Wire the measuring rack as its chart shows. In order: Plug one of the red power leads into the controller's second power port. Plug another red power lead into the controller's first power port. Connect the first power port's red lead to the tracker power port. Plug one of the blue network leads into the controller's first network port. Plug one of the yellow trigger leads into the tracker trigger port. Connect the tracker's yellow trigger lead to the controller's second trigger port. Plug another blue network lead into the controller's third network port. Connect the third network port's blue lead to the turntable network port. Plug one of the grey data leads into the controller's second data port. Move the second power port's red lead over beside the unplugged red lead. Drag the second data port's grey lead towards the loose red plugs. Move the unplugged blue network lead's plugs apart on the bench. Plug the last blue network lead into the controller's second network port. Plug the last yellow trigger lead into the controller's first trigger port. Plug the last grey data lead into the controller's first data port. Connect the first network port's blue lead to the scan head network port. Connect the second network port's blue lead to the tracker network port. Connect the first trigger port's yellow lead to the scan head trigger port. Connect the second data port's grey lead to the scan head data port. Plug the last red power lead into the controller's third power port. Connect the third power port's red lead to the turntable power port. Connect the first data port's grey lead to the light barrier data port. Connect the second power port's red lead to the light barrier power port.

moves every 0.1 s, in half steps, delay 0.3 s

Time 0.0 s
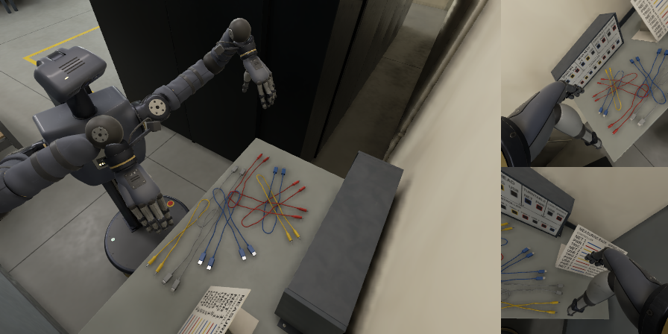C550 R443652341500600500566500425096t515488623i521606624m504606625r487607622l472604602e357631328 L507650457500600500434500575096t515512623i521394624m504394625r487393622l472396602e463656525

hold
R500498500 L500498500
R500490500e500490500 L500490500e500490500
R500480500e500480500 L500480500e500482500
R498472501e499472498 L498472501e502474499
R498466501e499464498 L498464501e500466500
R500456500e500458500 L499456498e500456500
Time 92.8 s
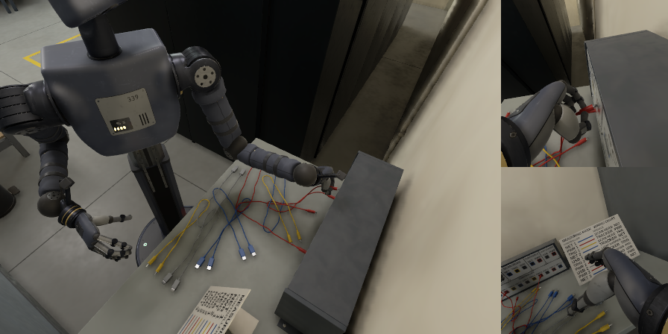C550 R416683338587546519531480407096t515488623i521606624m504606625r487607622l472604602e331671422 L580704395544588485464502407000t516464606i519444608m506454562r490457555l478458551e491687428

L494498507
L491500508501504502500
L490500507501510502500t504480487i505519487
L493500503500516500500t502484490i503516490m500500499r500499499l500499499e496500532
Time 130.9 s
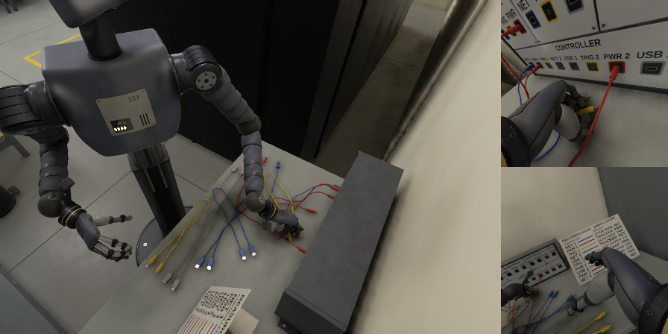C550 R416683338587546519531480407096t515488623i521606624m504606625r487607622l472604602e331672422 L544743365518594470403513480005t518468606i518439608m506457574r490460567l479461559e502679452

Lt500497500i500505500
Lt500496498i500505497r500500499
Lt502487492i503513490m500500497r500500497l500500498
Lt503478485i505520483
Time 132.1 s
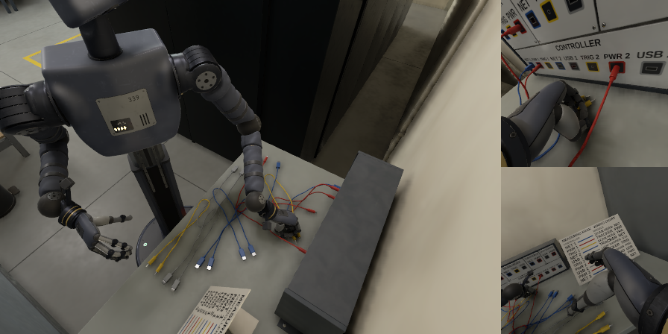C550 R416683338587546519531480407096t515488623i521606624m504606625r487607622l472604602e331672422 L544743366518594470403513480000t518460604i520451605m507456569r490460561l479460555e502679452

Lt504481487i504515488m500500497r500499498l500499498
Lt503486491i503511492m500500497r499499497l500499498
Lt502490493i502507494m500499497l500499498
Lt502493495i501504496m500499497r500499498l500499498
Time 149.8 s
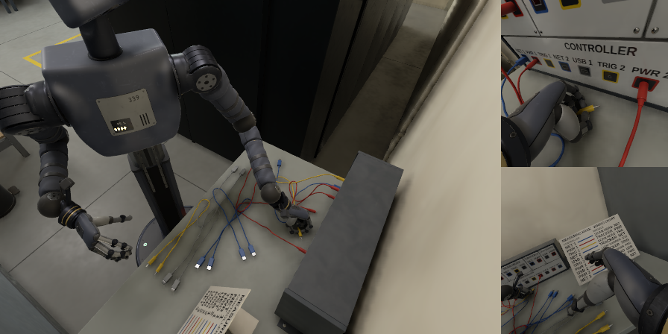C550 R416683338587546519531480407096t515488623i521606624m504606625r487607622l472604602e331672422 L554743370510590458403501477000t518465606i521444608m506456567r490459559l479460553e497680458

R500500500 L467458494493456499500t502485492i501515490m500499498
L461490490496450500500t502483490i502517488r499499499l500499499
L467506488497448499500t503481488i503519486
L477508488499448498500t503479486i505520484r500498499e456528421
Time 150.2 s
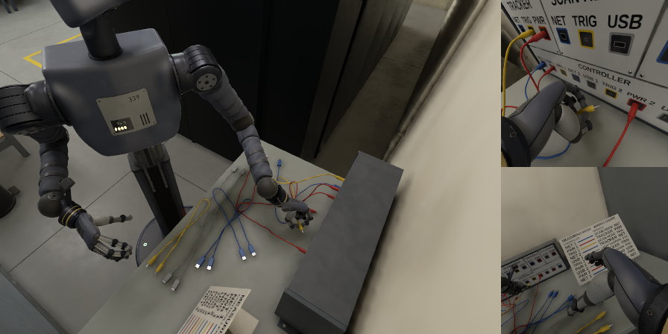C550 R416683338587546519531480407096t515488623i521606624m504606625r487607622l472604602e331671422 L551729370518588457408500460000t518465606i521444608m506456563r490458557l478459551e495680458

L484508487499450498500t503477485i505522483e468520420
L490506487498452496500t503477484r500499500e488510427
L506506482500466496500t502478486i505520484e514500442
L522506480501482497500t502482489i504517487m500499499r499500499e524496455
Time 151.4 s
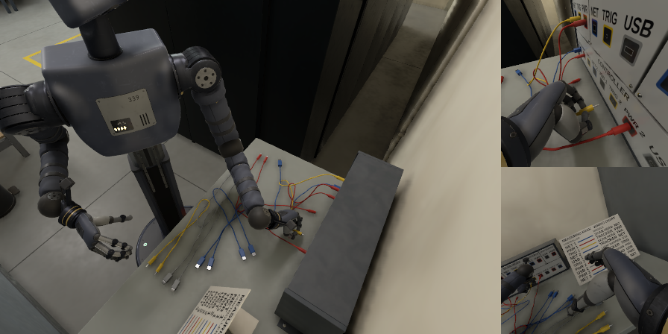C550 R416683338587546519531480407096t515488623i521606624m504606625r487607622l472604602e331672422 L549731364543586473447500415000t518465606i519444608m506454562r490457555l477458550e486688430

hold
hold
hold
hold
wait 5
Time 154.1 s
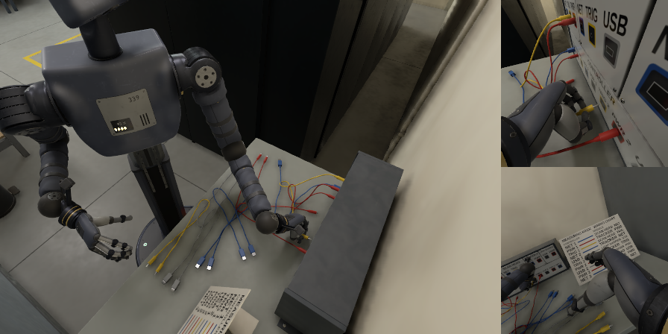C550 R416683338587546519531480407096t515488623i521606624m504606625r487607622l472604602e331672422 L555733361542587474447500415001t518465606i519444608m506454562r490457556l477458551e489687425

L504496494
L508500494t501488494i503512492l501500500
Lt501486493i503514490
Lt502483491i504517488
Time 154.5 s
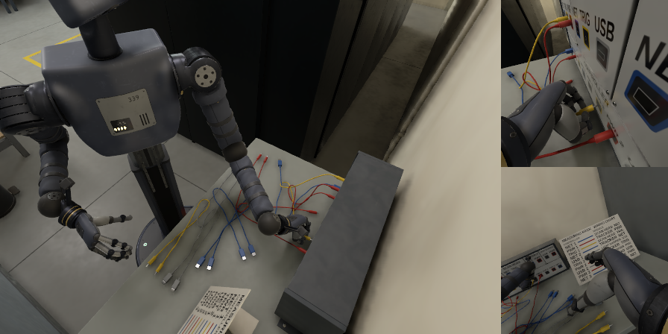C550 R416683338587546519531480407096t515488623i521606624m504606625r487607622l472604602e331672422 L556732360542587474447500415001t518465606i519444608m506454562r490457556l477458551e490687424

Lt502481489i504518486
Lt503479487i505520484
L505498496t504477485i506522482
L507492495
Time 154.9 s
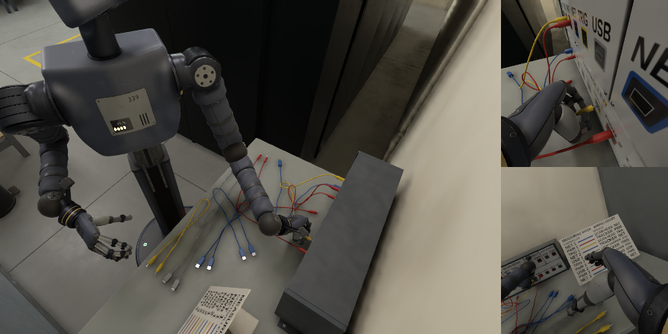C550 R416683338587546519531480407096t515488623i521606624m504606625r487607622l472604602e331672422 L557732359542587474447500415000t517465606i519444608m506454562r490457556l478458551e490687423

L507488495
L509488492
L511492489
L512494488
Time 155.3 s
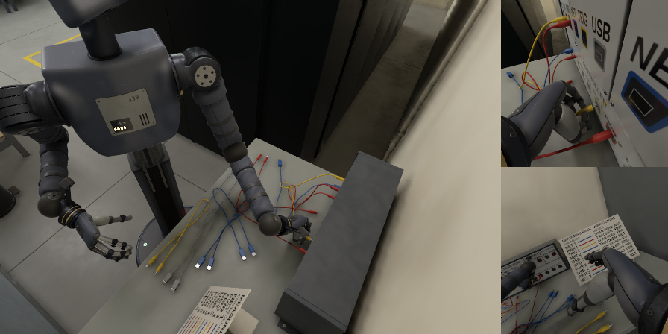C550 R416683338587546519531480407096t515488623i521606624m504606625r487607622l472604602e331672422 L557732359542587474447500415000t517465606i519444608m506454562r490457556l478458551e490687423

L513492486
L516494482
L517494480
L519494479
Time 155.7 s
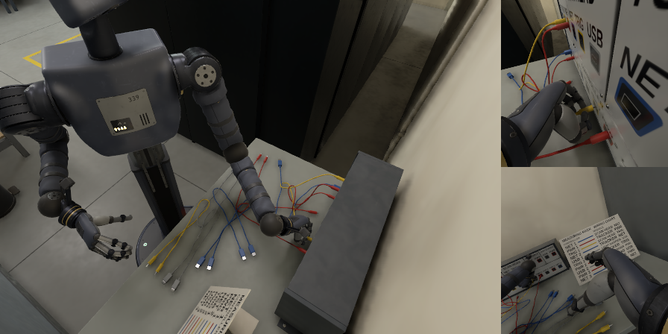C550 R416683338587546519531480407096t515488623i521606624m504606625r487607622l472604602e331672422 L558731359541587474447500415000t517464606i518444608m506454562r490457556l478458551e491686422

L515494479
hold
hold
hold
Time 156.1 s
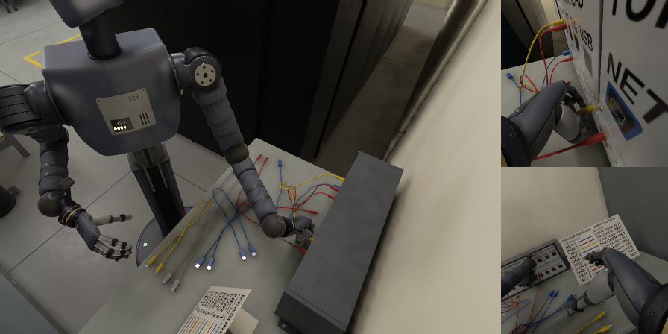C550 R416683339587546519531480407096t515488623i521606624m504606625r487607622l472604602e331672422 L559731358541587475447500415000t516464606i518444609m506454562r490457556l478458551e491686420

L504496494499500498500t503488493i503513492
L494498507500500500500t501500500i500501500
L492498508t500502500i500499500
L493500505503500501500t499503500i500497500
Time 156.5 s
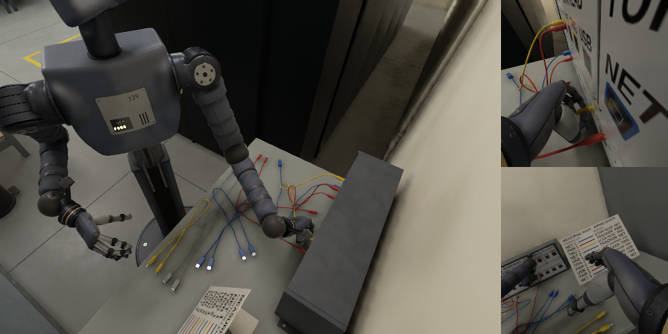C550 R416683339587546519531480407096t515488623i521606624m504606625r487607622l472604602e331672422 L559731357541587475448500415000t516463605i518443609m506454562r490457556l478458551e491686419

Lt499504501i500496499
Lt500507501i499491499m500501503r500501502l500501501
L501500502t501505500i499493499m500502507r500503503l501502505
Lm500502507r500502506l500501504
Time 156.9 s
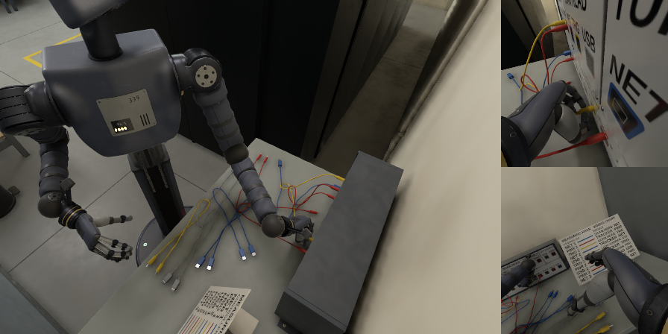C550 R416683338587546519531480407096t515488623i521606624m504606625r487607622l472604602e331672422 L559731358541588475448501415003t516466606i518441609m506454562r490457556l478458551e491686421

Li500500499m500501507r500501504l501502504
L492486501t501500500i500501500m500500505l501501504e503500507
L478462509m500500504r500500502l501501504e499502518
L457442512500502500500t500503500i500498500r500500502e488506527
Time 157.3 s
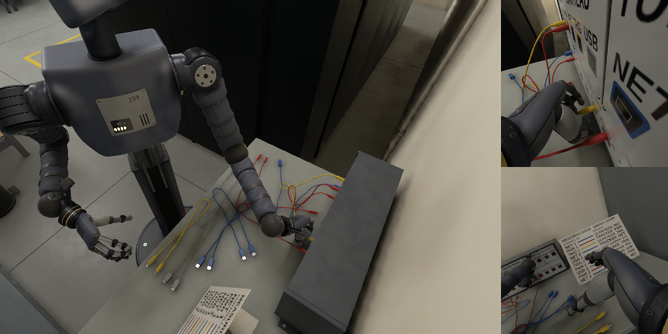C550 R416683338587546519531480407096t515488623i521606624m504606625r487607622l472604602e331672422 L558731358541588476448501415011t517471606i517434608m506456568r490460559l478460554e491686421

L430436508497506499500r500500502e476510530
L407444501499512498500r500500502l500500501e466512532
L394458495501518497500r500500502e461510530
L387472489502524495500r500500502e460510528
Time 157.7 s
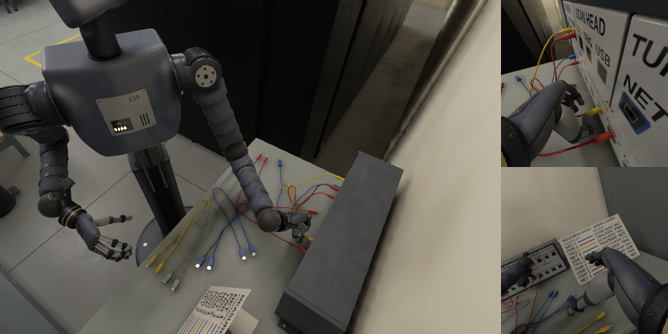C550 R416683338587546519531480407096t515488623i521606624m504606625r487607622l472604602e331672422 L554723360541588475447501415012t517472606i517434608m506457573r490460563l479461559e490687424

L383486485501526493500e460508528
L385504486501530493500e461506532
L388524487500534496500e465504541
L399546493498538501500e474500552
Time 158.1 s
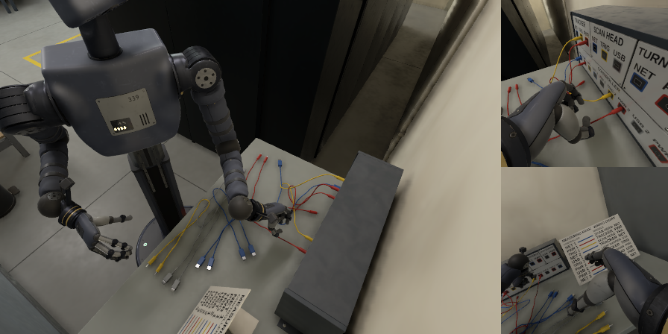C550 R416683338587546519531480407096t515488623i521606624m504606625r487607622l472604602e331672422 L531714359540587470437502423015t517474606i517432608m506457574r490460565l479461559e482689431

L413568500497542503500e487494562
L434572504498538505500e500492556
L457560505499530507500
L476540504498520505500
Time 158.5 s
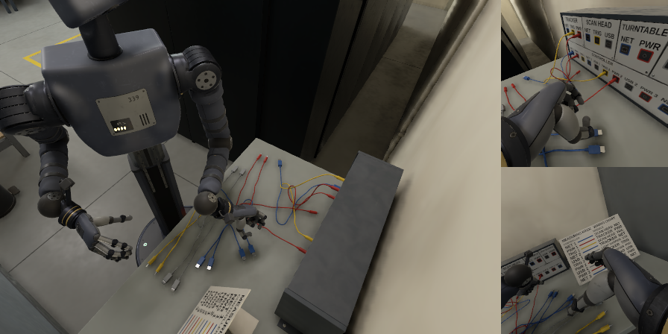C550 R416683338587546519531480407096t515488623i521606624m504606625r487607622l472604602e331672422 L507718356534585461420505441015t517474606i517432608m506457574r490460566l479461560e474690439

L486522504499510503500
L494510502
hold
hold
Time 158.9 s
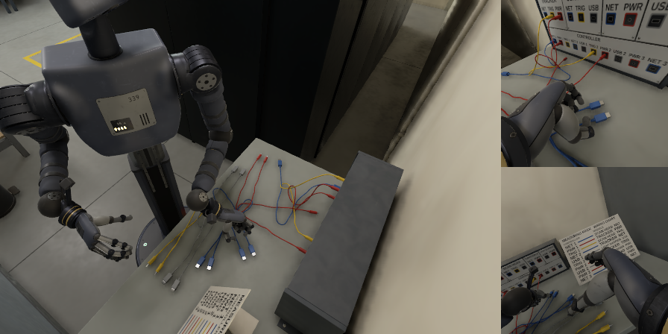C550 R416683338587546519531480407096t515488623i521606624m504606625r487607622l472604602e331672422 L496731357521586453408501460015t517474606i517432608m506457574r490460566l479461560e475689448

hold
L506516484503502492500
L513530469507502482500
L512536462508500479500
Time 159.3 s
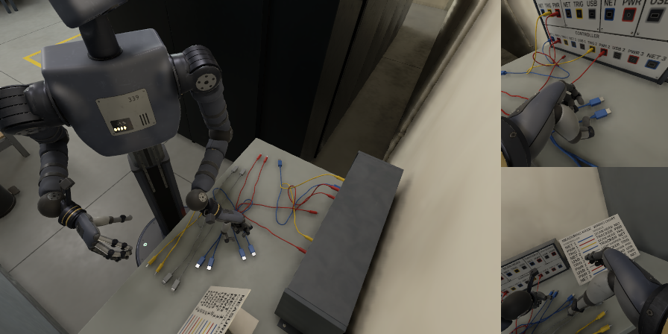C550 R416683338587546519531480407096t515488623i521606624m504606625r487607622l472604602e331672422 L495732357520586453408501462015t517474606i517432608m506457574r490460566l479461560e475688449

L509536466507500482500
L508534477506500489500
L504526490502500495500
L501514497
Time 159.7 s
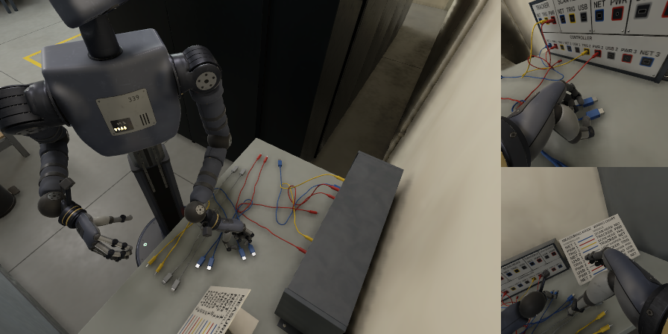C550 R416683338587546519531480407096t515488623i521606624m504606625r487607622l472604602e331672422 L498738351530585457408514463015t517474606i517432608m506457574r490460566l479461560e474690442

hold
hold
Lt501496500i500504500
hold
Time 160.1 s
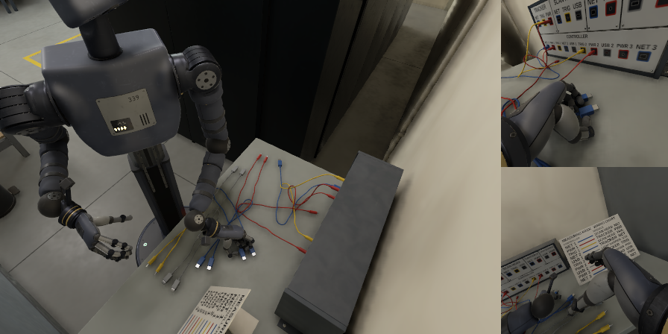C550 R416683338587546519531480407096t515488623i521606624m504606625r487607622l472604602e331672422 L499743349534584458409518463015t517474606i517432607m506457574r490460566l479461560e473690436

Lt500496500i500505500
Lt500497500i501505500
Li501505500
Lt500498500i500505500m500500501
Lt500502500i500501500
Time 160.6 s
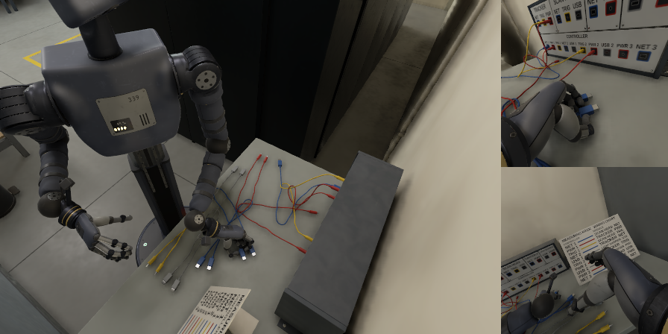C550 R416683338587546519531480407096t515488623i521606624m504606625r487607622l472604602e331672422 L499743349533585458409518463009t518471606i518436608m506457574r490460566l479461560e473690436

Lt501492496i501508495m500500499r500500499l500499499
Lt502483491i503516490m500500497r500500497l501500497
Lt503476486i505520486
Lt503479488i504519488m500500497r500500497l501499497
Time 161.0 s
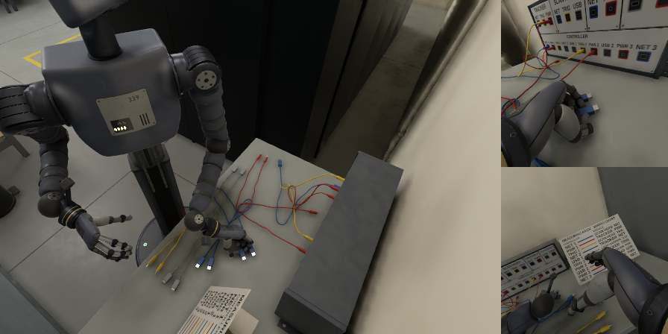C550 R416683338587546519531480407096t515488623i521606624m504606625r487607622l472604602e331672422 L499743349534584458409518463006t517470607i518440608m506457574r490460566l479461560e473690437

Lt502481489i502517490m500500497r500500497l501499497
L502502499t501485492i502514493m500500497
Lt501485491m500500497r500500497l500500498
Lt501483490i501517490m500500497l500500498
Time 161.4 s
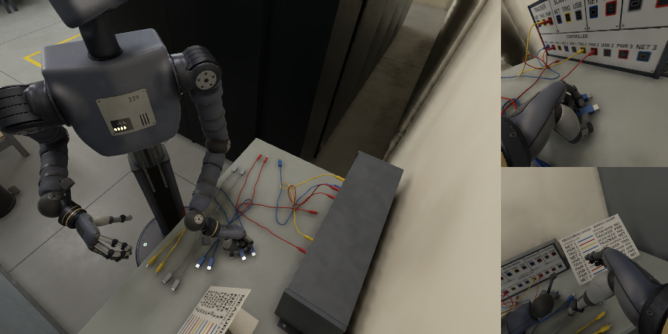C550 R416683338587546519531480407096t515488623i521606624m504606625r487607622l472604602e331672422 L499743349533584458409518463004t518468607i518440607m506457571r490460563l479461557e473690437

Lt502485492i497514491m500500497r500499497l500500498
L500496500t503482489i497518488m500500497l500499498
L503472501498500501500t504480488i503521486m500500497e512498508
L509444496494502502500i504520487m500499498r499499498l500499499e521496513
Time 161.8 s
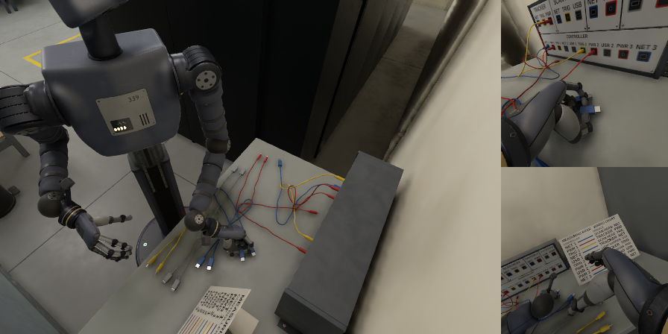C550 R416683338587546519531480407096t515488623i521606624m504606625r487607622l472604602e331672422 L499743349533584458409518463003t517467606i525441608m506457567r490460559l479460554e473690436

L533428486487500510500t502484490i503516490m500499498l500499498e530494513
L561430474482496514500t501489493i502512493m500499498
L582466457489488515500m500499499r500499499l500499499
L591506442500478515500r500498499e526498424
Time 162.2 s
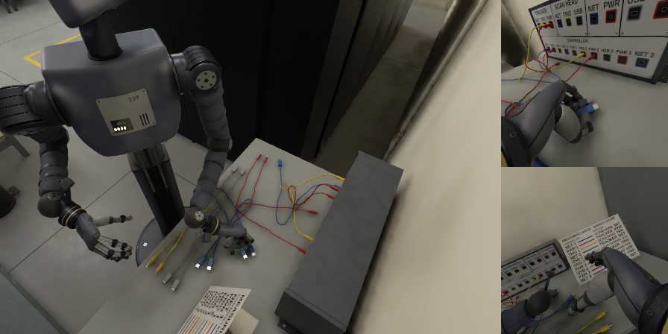C550 R416683338587546519531480407096t515488623i521606624m504606625r487607622l472604602e331672422 L500737348532584456408516463004t518468607i519440608m506456564r490459557l479459552e475690438

L582526428505466513500t501488493i502513493r500499500e531490383
L565522418507456510500t501485491i503515491l500500501e517480356
L531504415504452505500t502483489i504517489e488470344
L500486419504452498500t502480488i504519488e470456348
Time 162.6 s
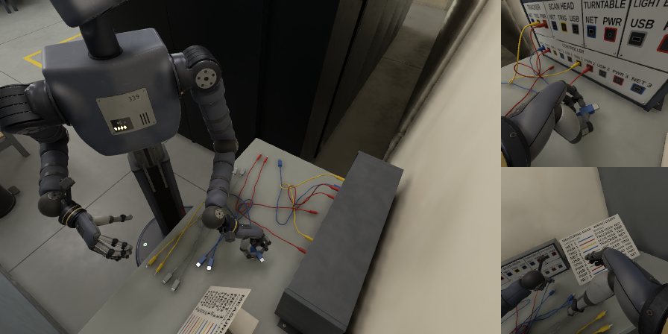C550 R416683338587546519531480407096t515488623i521606624m504606625r487607622l472604602e331671422 L516729340527584453411503454005t518468607i518440608m506455562r490457555l478458550e481689431

L490482435502462495500t502478486i505521486e480450376
L494488455502474495500t502476484i505523484e497454412
L501496476501486497500t502477485i505521485e507470449
L502498488500494500500t502480487i504519487e508484477
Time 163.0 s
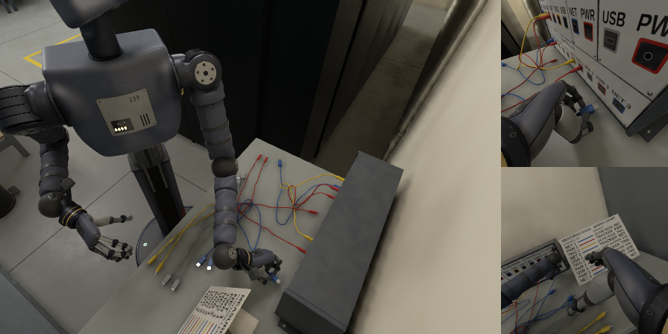C550 R416683338587546519531480407096t515488623i521606624m504606625r487607622l472604602e331672422 L524731322538587467432502427005t518468607i518440608m506455562r490457556l478458551e481683399

Lt501484490i503516490m500499499r500499499l500500499
Lt501488493i503512494
L500500500t501489493
Lm500501501l501500500
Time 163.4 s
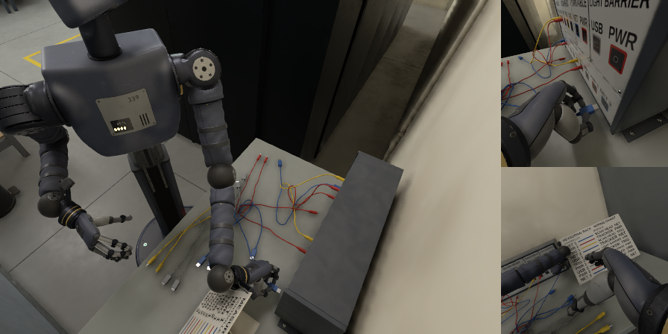C550 R416683338587546519531480407096t515488623i521606624m504606625r487607622l472604602e331672422 L524730316544586473442504418005t518468607i518440608m506455562r490457556l478458551e481676386

hold
L503500501
L508500499503496501500
L514500496504494500500
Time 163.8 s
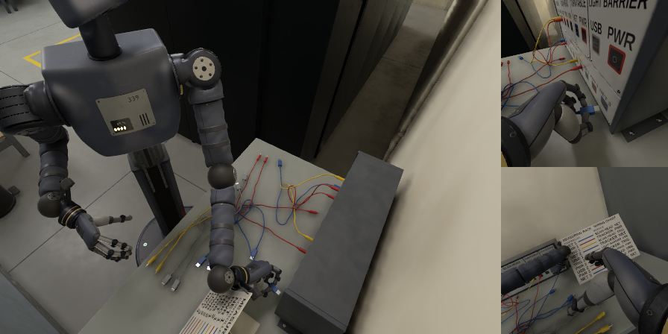C550 R416683338587546519531480407096t515488623i521606624m504606625r487607622l472604602e331672422 L524730316544586473442504419005t518467607i522441609m506454561r490456555l478458550e481675385

L511500495504496498500e513482479
L507500495502498499500e515488489
L507500497e512492493
L509500496e509492492
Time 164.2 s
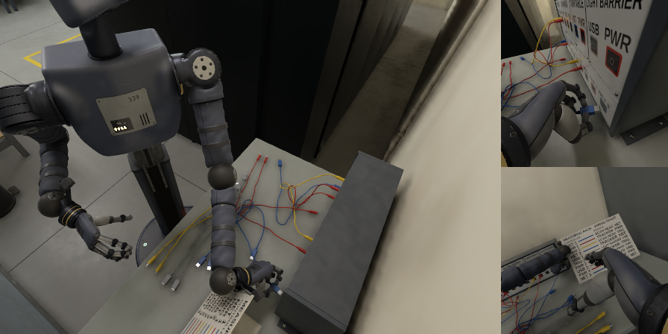C550 R416683338587546519531480407096t515488623i521606624m504606625r487607622l472604602e331672422 L525730316544586476444505417004t518467607i522441609m506455562r490456555l478458550e482674383

L512500493e509490490
L511500491e504490490
L509498492t504488494i499513492r500501501l500500501
Lt504486493i499516490
